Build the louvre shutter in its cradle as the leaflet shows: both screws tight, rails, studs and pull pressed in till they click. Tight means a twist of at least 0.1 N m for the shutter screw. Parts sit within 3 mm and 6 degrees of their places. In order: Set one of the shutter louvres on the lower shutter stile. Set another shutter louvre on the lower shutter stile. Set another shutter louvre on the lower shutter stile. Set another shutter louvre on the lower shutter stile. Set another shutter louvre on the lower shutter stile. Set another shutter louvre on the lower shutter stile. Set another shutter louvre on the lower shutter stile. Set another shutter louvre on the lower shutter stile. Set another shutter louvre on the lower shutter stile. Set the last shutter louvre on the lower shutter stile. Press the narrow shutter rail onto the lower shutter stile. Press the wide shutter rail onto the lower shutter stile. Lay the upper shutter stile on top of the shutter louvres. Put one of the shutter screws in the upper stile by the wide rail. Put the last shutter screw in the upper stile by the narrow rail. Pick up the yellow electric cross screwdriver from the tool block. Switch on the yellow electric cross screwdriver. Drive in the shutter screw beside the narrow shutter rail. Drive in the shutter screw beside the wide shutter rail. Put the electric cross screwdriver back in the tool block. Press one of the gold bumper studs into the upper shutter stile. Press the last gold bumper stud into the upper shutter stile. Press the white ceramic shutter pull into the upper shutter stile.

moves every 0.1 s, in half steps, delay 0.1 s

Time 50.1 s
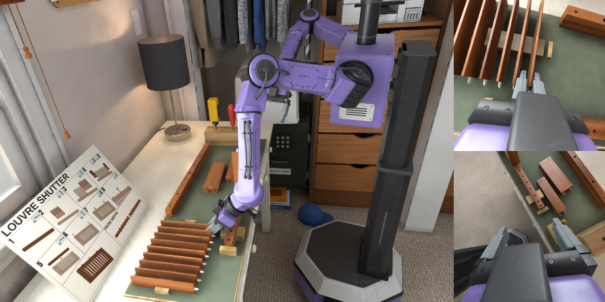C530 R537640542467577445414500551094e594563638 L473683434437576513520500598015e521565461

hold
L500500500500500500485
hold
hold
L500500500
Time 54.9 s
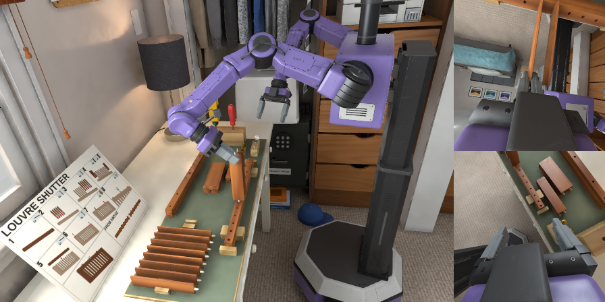C530 R537640542467577445414500551094e594563638 L501635461575564484521501598008e527560502

L502512499500500500514
L502512499500500500509
L502506499
hold
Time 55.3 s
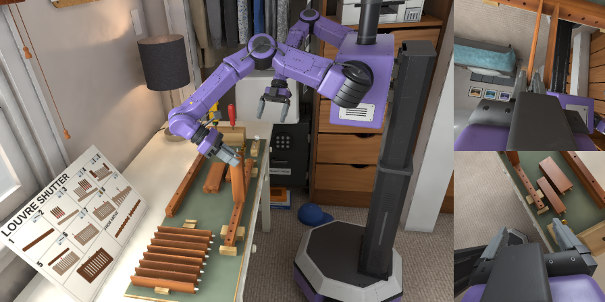C530 R537640542467577445414500551094e594563638 L501636460575564484520501598017e526561502

L497496499501500502500
L483478502502500508500
L467458506503500514500
L448436505507500526503
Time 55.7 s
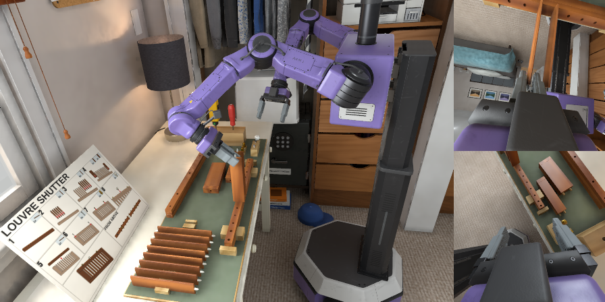C530 R537640542467577445414500551094e594563638 L498632461572568485521501598017e527559502

L438430499507500535500
L444452480509500543497e519458492
L456484460509500547500e515470499
L467512443510500549500
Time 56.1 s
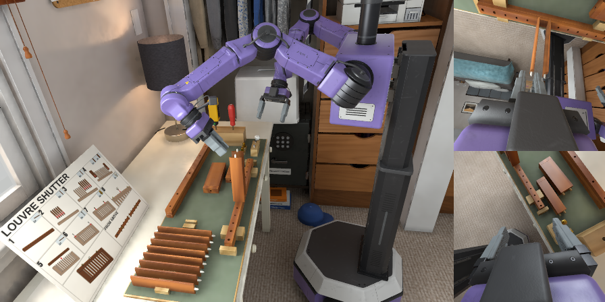C530 R537640542467577445414500551094e594563638 L489626457554583489520500598015e530552500

L472524435510500549500
L476528433510500549500
L476530433508500550500
L477532435509500552500e508480485
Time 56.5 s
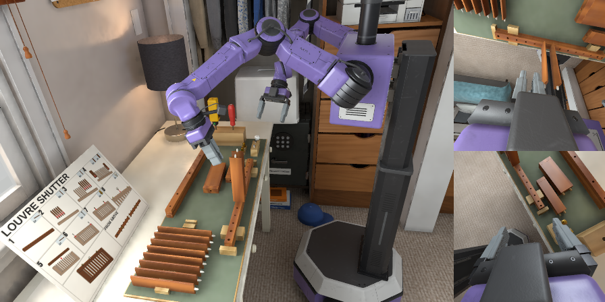C530 R537640542467577445414500551094e594563638 L485630447529596494520500598015e531548498

L476534438509500552500
L475540441509500552500
L475544445508500550500
L477552449508500550500
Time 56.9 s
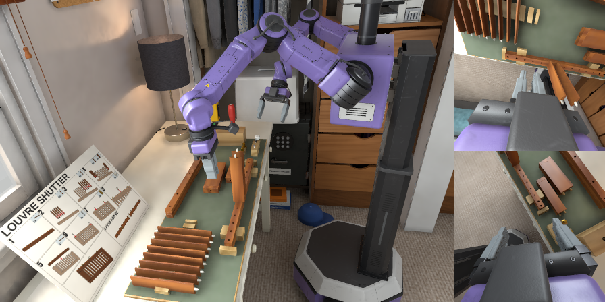C530 R537640542467577445414500551094e594563638 L481637437500600500520500598015e532545493

L478558455508500550500e497484443
L478568462511500551500e495488430
L477576469511500551500
L478586475511500551500
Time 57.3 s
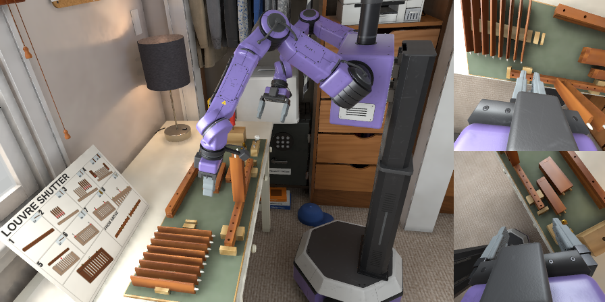C530 R537640542467577445414500551094e594563638 L477648431472596506520500598015e531543482

L478592480509500552500e494506374
L481596485508500550500e495524362
L482596487509500547500e492544366
L485584490508498541500
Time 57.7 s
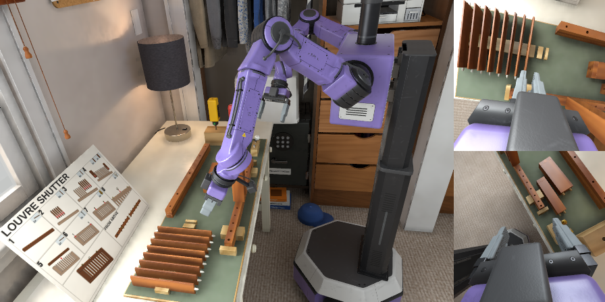C530 R537640542467577445414500551094e594563638 L474662428450586511521500598015e530546461

L488564490506498533500
L493538495503498523500
hold
L498504501500500504500
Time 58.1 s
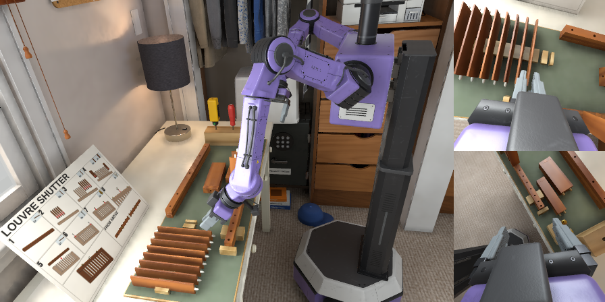C530 R537640542467577445414500551094e594563638 L472670427437577513520500598015e529553450

hold
L500500500
hold
hold
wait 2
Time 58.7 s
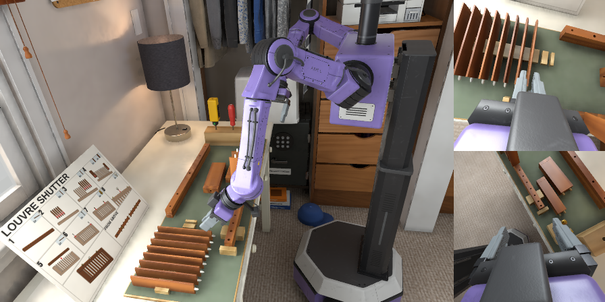C530 R537640542467577445414500551094e594563638 L472670427437577513520500598015e529553450

L502500499
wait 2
L500516500
L498534501
L498548501
L498552501
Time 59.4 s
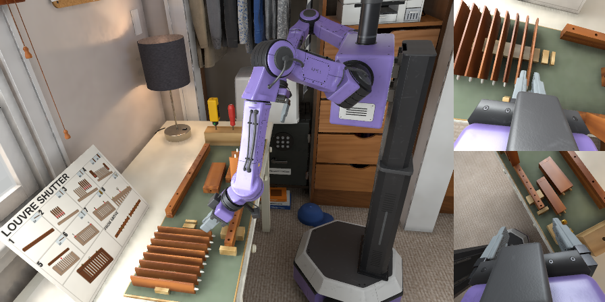C530 R537640542467577445414500551094e594563638 L472673427437577513520500598015e528556449

L500548500
L500542500
L500528500
L502516499
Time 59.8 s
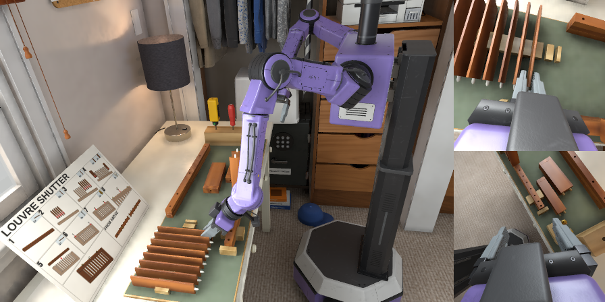C530 R537640542467577445414500551094e594563638 L472681427437577513520500598015e526562447

L500506500
hold
hold
L500500500502500499485
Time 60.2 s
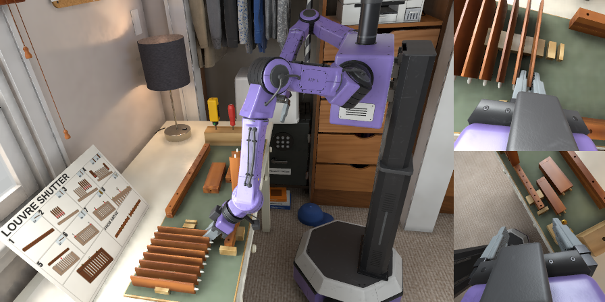C530 R537640542467577445414500551094e594563638 L472683427437577513520500598015e526563446

hold
hold
hold
L502496499
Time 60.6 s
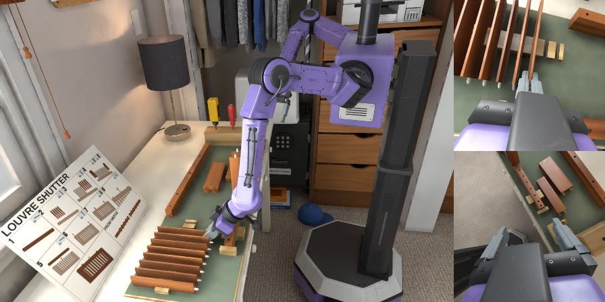C530 R537640542467577445414500551094e594563638 L472683427437577513520500598008e526563446

L502474499
L503448501499500498500
L503422505497500486500
L506406508495500473500
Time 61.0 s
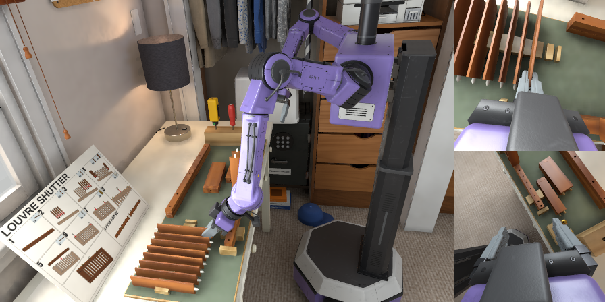C530 R537640542467577445414500551094e594563638 L472676427439578513520499598008e527557449

L509402509491500462500
L511406508490500456500e510436612
L515414510488500452500
L516420512487500450500
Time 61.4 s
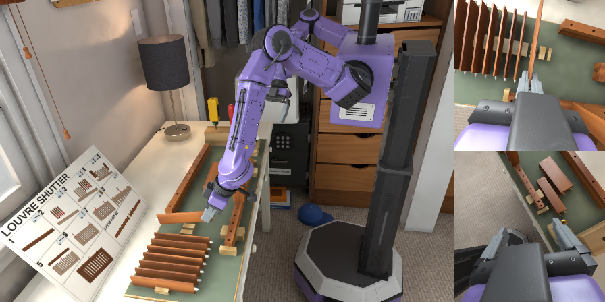C530 R537640542467577445414500551094e594563638 L474659429461592509521499598008e529546465

L518426517489500449500
L520430521489500449500
L522434525489498449500
L524438528489500449500e496520574
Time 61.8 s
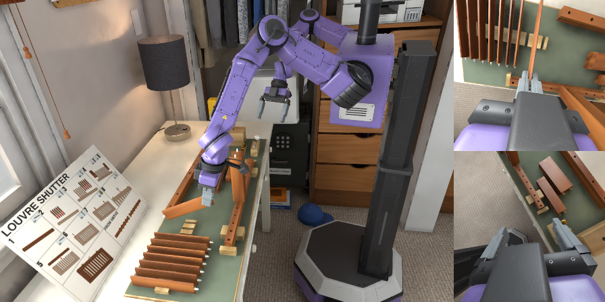C530 R537640542467577445414500551094e594563638 L477649432485599504520500598008e529545482

L524442533489500449500
L525446534489500449500
L524448537489500449500
L527452538489500449500
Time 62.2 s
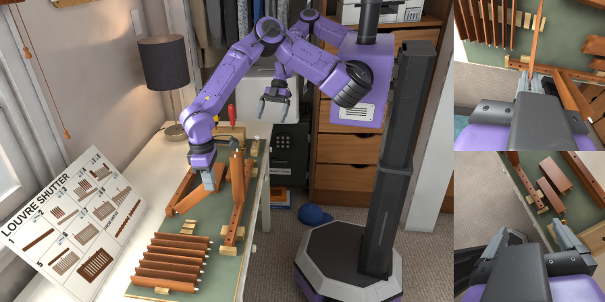C530 R537640542467577445414500551094e594563638 L481639437513599497520500598008e529548491

L527456542489500449500
L528460544489500449500
L530464543489500449500
L531468542490500451500e486528508
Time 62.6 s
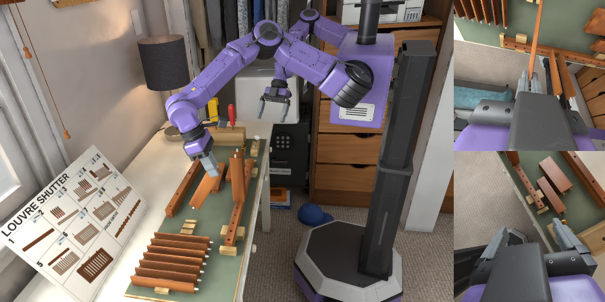C530 R537640542467577445414500551094e594563638 L485632444540591491520501598008e528551493

L536474538490500451500
L538482534492500450500
L544490527492500450500
L545500521491500453500
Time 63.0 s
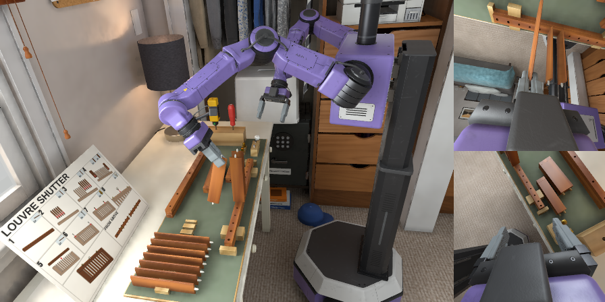C530 R537640542467577445414500551094e594563638 L491629450563576487520500598008e526556494

L548514513493500465500
L544524506495500478500
L532520501
L518512500
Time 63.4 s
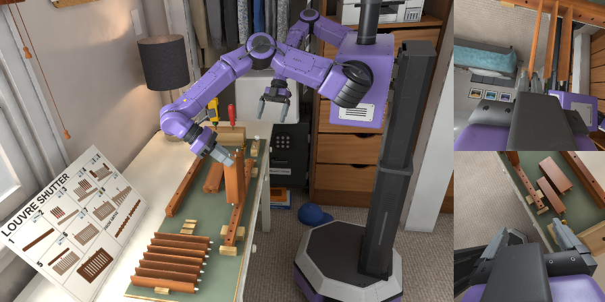C530 R537640542467577445414500551094e594563638 L499632452575564484520500598008e524559495

hold
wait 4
L500500500
L502504499
L502508499
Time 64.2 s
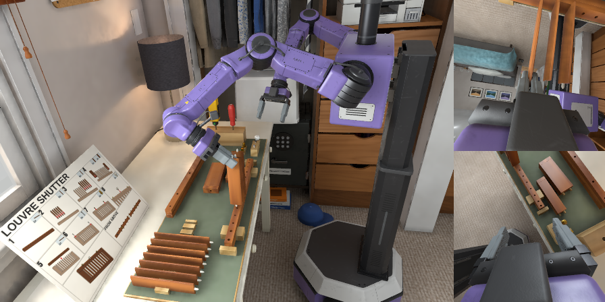C530 R537640542467577445414500551094e594563638 L499632452575564484520500598008e524559495

L502512499
L500512500
L500512500
hold
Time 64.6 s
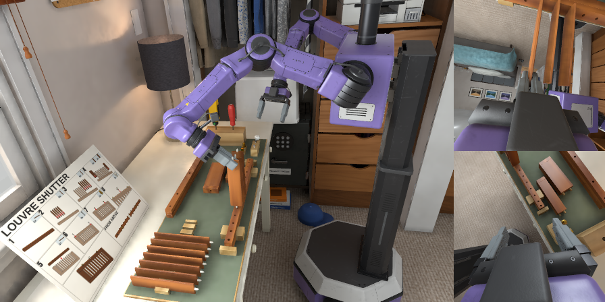C530 R537640542467577445414500551094e594563638 L499634451575564484520500598008e524560495

hold
L500502500
hold
hold
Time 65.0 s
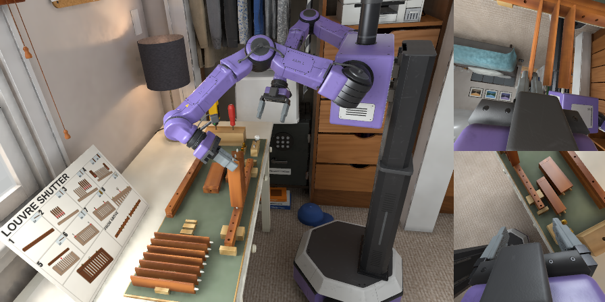C530 R537640542467577445414500551094e594563638 L500635451575564484520500598008e524561495

hold
L500504500
L501510502500500500514e499510507
L501510502500500500509
hold
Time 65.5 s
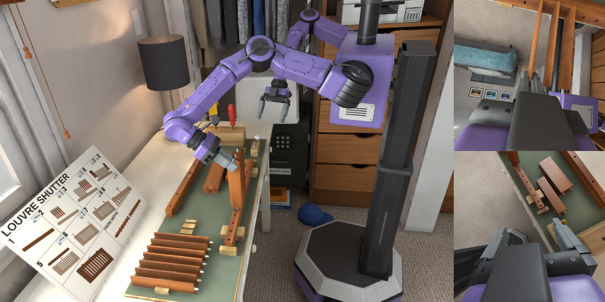C530 R537640542467577445414500551094e594563638 L500636452575564484520500598022e524562496

hold
L498498501501500502500
L486480503502500508500
L467458506503500514500
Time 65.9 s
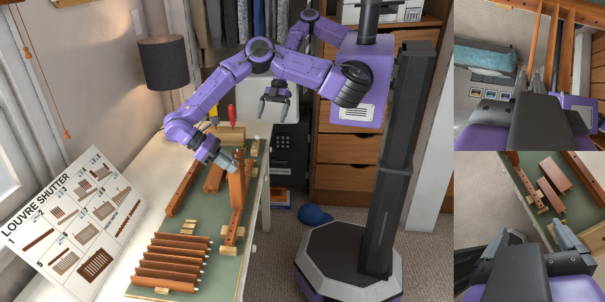C530 R537640542467577445414500551094e594563638 L499636452575564484520500598017e524562496

L446436506504500525500
L438430499507500535503
L445452482509500543500
L457484462511500546495e517464493
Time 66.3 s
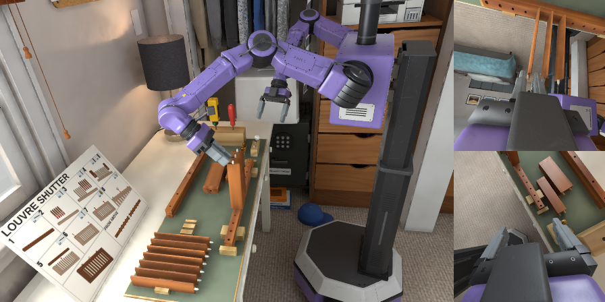C530 R537640542467577445414500551094e594563638 L490626452562577487520500598020e526554493

L469512446510500549500
L474524439510500549500
L476528438508500550500
L478528437509500552500
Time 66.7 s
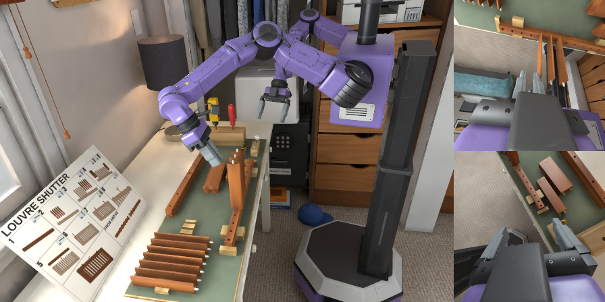C530 R537640542467577445414500551094e594563638 L486628444542590492520500598015e529549492

L477530440509500552500
L478534441509500552500
L477540444508500550500e506480469
L477544449508500550500e504482461
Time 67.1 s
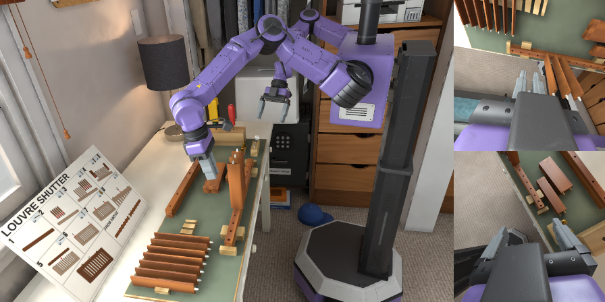C530 R537640542467577445414500551094e594563638 L481634433511599498520500598015e530545487

L477552453508500550500e504484452
L477558458511500551500e505484436
L477568465511500551500
L477574469511500551500
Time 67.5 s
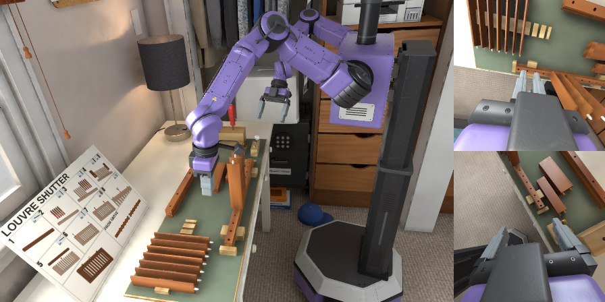C530 R537640542467577445414500551094e594563638 L477643426483598504520500598015e531543478

L476586476509500552500
L479592482509500552500e514512361
L481598485508500550500e521530344
L482596487509498547500e525550342
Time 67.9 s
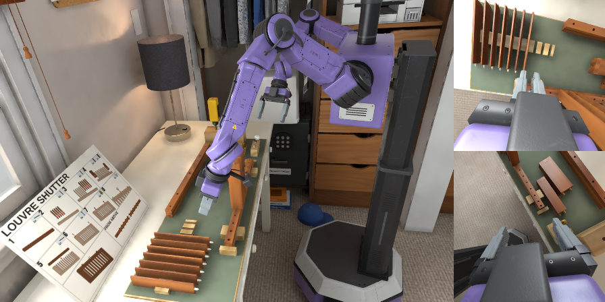C530 R537640542467577445414500551094e594563638 L473658422455589510521500598015e533544457

L485582490508498541500
L487564493506498533500
L492538498504500520500
R501500502 L496518500
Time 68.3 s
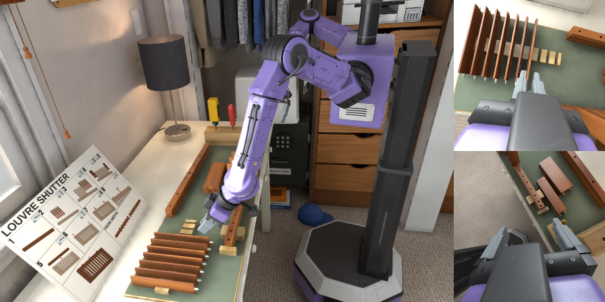C530 R537640542467577445414500551094e594563638 L471669420440579513520500598015e536553438

hold
hold
hold
hold
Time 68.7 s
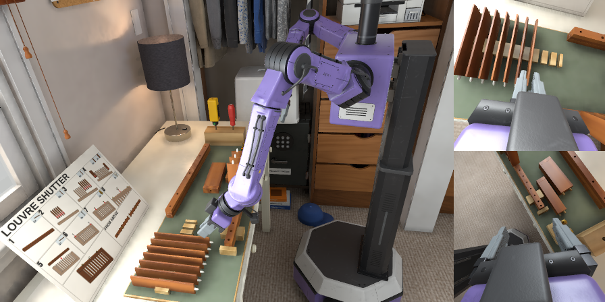C530 R537640542467577445414500551094e594563638 L471670420437577513520500598015e536554437

L498516501501500502500
L498534501
L498548501499498503500
L499552498
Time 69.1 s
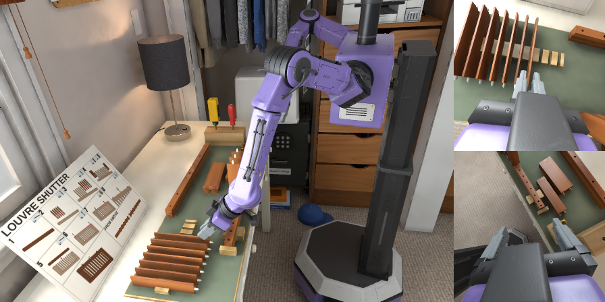C530 R537640542467577445414500551094e594563638 L471674420437576513520500598015e536557435

L500548500
L500542500500500500500
L500528500
L500516500
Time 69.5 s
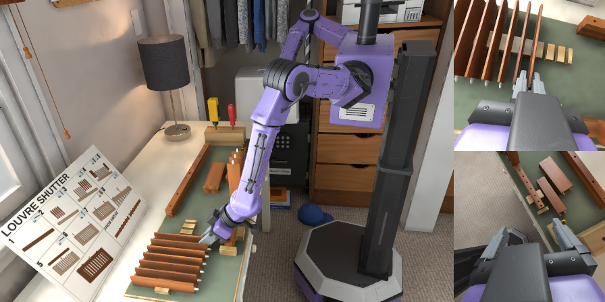C530 R537640542467577445414500551094e594563638 L470682420436576513520500598015e535563432

hold
hold
hold
L500500500500500500485
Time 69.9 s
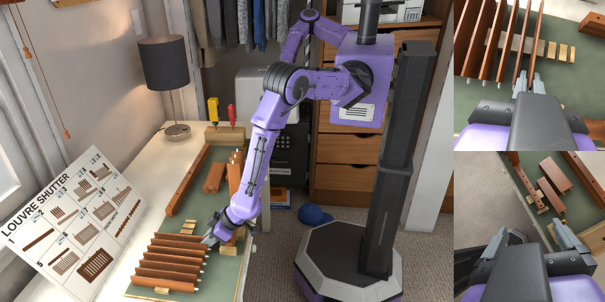C530 R537640542467577445414500551094e594563638 L470683420437576513520500598015e534564432

hold
hold
hold
L502496499
L502474499
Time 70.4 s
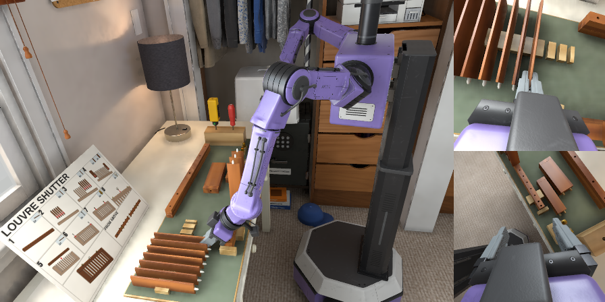C530 R537640542467577445414500551094e594563638 L471683420437576513520500598008e534564432

L501448502498500496500
L503420505497500486500
L506406508495500473500
L510402506493500461500e485414617
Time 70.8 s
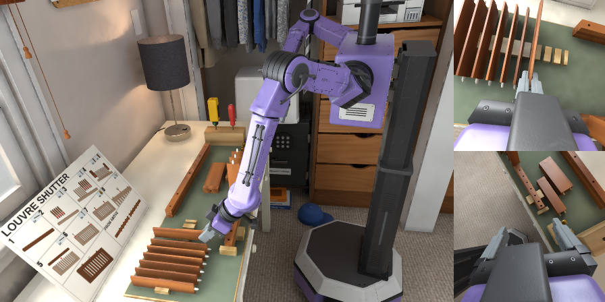C530 R537640542467577445414500551094e594563638 L471672421441580512520500598008e535554438

L513406507490500456500e472434644
L515416510490500451500
L516422514489500449500
L518428517488500448500
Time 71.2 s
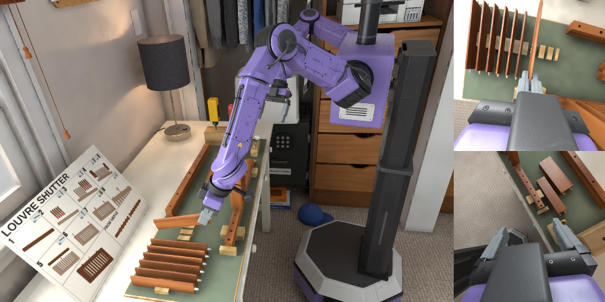C530 R537640542467577445414500551094e594563638 L473657422464593508520500598008e531545461

L522430520488500448500
L522434525488500448500
L523438526489500449500
L522442529489500449500e489522560
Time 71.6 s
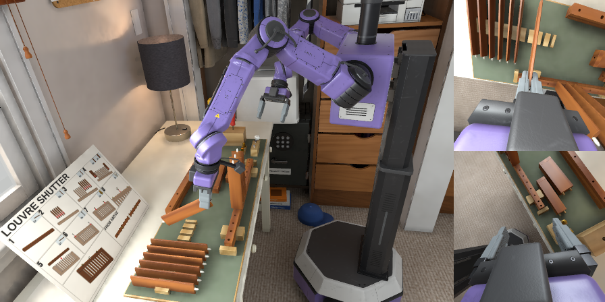C530 R537640542467577445414500551094e594563638 L476646426492600501520500598008e528546478

L525446530489500449500e490524549
L524448533489500449500
L526452536489500449500
L527456538489500449500
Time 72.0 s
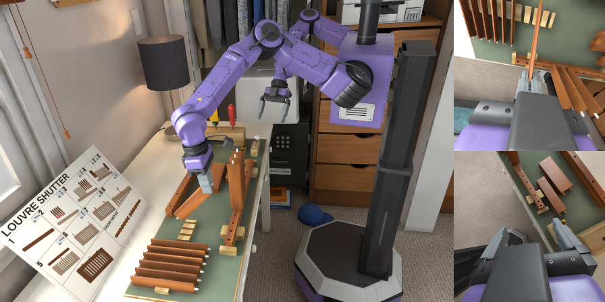C530 R537640542467577445414500551094e594563638 L481636432523597495521501598008e527549485

L528460540490500451500
L530464539490500451500
L531468538490500451500
L536474533491500448500
